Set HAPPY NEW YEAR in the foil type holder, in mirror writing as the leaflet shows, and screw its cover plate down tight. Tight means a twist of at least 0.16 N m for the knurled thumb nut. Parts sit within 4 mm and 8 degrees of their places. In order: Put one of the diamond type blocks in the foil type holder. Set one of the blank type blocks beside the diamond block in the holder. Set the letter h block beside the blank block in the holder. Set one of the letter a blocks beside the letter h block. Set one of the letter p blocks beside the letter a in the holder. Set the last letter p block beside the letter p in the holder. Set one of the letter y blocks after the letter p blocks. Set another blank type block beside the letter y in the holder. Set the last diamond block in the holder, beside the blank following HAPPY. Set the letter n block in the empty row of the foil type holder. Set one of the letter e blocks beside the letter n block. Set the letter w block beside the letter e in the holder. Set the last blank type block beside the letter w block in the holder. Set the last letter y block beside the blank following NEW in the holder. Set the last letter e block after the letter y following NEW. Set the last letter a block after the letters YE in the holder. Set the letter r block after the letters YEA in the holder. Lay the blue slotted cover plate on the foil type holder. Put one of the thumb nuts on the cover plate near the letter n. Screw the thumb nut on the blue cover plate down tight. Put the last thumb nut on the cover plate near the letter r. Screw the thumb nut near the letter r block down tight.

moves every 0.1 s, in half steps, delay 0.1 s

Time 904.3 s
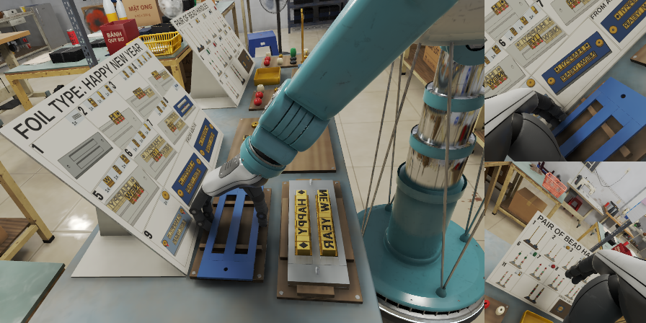C535 R521517487500600500407500537096t515488623i521606624m504606625e588517508 L489593339500600500599500488076t515499625i521409625m504408625e551488311

hold
L502498501
L502496501
L500494500
L498492499
L500490500
L499490502
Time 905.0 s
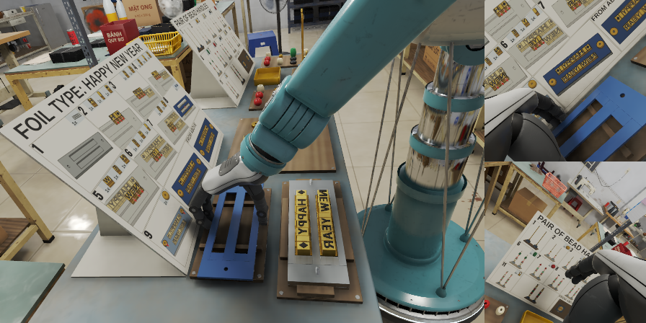C535 R521517487500600500407500537096t515488623i521606624m504606625e588517508 L489591339500600500599500488076t515499625i521409625m504408625e551487311

L499490502
L500490500
L500490500
L500492500
L500492500
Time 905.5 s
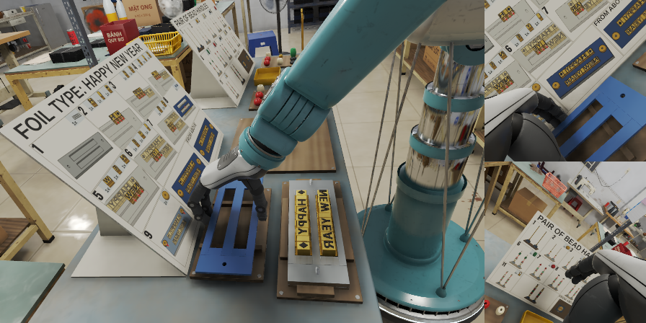C535 R521517487500600500407500537096t515488623i521606624m504606625e588517508 L489589339500600500599500488076t515499625i521409625m504408625e551485310

L501490498
L501490498
L500490500
L502490501
L503490500
